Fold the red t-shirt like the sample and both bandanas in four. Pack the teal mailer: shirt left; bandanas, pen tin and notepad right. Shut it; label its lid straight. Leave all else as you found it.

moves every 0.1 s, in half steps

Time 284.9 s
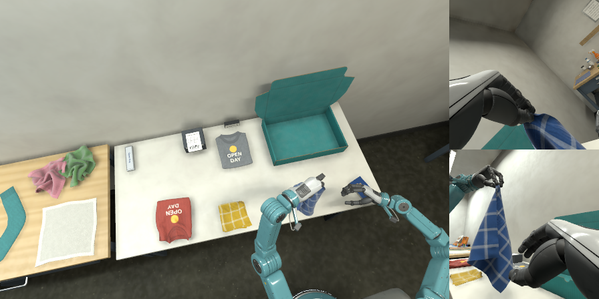C565 R622789324410542486460436565034t515522624i521571626m504571625e724807268 L577728323561567543445575462000t512461625i521454624m504450625e528775259

R490506491472492511500e488524503 L497492488498508501500
R490504491472492511500e486528503 L497492488500508500500
R490506491472492511500e488528503 L496494489500508500500
R488506492472492511500e490522502 L496494491500508500500
R488506492470492512500e489522500 L497494493500508500500
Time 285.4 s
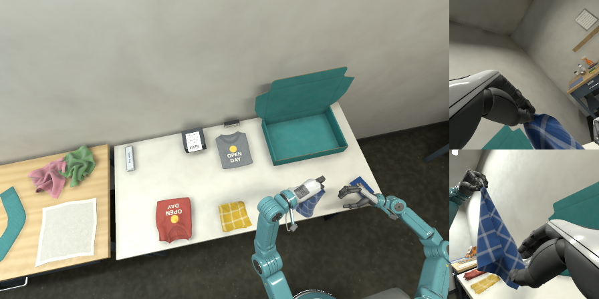C565 R619790321408526470460450577034t515522624i521571626m504571625e721814269 L576726320564567538442574466000t512461625i521454624m504450625e528772259

R487504490472492511500e487526499 L498494490500508500500
R487508490472492511500e485530500 L497496493500508500500
R486508493472494511500e487528499 L497496493500506500500
R486508493470494512500e487524499 L497494493500504500500
R485506491472492511500e487524499 L497494493
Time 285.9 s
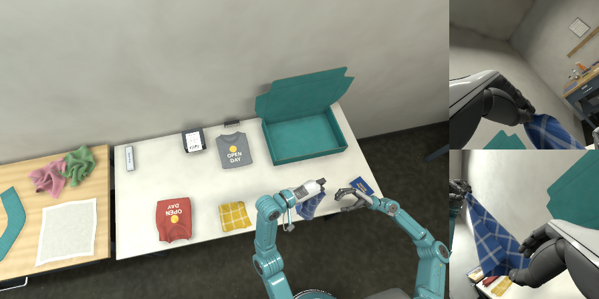C565 R616791318409507460460468586034t515522624i521571626m504571625e717820269 L575725318566567534440574470000t512461625i521454624m504450625e529770258

R485508491472492511500e482526499 L497494493500502500500
R484508493472492511500e484526498 L497496493500504500500
R484506492472492511500e482526499 L497496493500504500500
R481508490472492511500e481528497 L497496493500504500500
R481508490470492512500 L498496494500504500500
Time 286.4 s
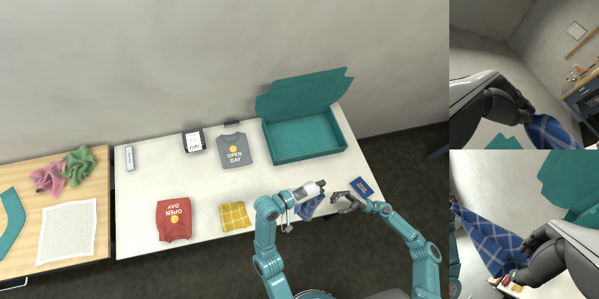C565 R611792316413486454455487588034t515522624i521571626m504571625e712827269 L575723316567567532439574471000t512461625i521454624m504450625e529769257

R481508490472492511500 L499496492500504500500
R479510491472494511500e479530496 L500496494
R477510492472494511500e478530494 L498496494500502500500
R477510490470492512500 L496496495500504500500
R478508489472492511500 L498496494500504500500
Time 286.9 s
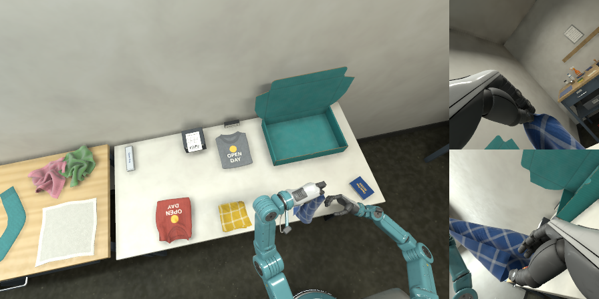C565 R606794313418464454450505586034t515522624i521571626m504571625e707834267 L574722314568567530439574473000t511461625i521454624m504450625e529767257

R478510489472492511500e477528492 L500496494500504500500
R477508490472492511500
R475508491472494511500 L499498496500504500500
R475508491472494511500 L499498496
R475510491470492512500e472528490 L499496496500504500500
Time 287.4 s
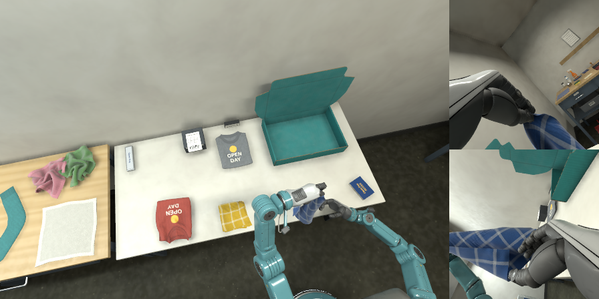C565 R600795311426445461443521579034t515522624i521571626m504571625e702840266 L574722313569567528438574475000t511461625i521454624m504450625e529766257

R475510491472492511500 L499498496
R475508493476494510500 L499498496500502500500
R481506495480494508500 L499498498500502500500
R487504494485496506500
R492504497493498503500 L500500500500502500500
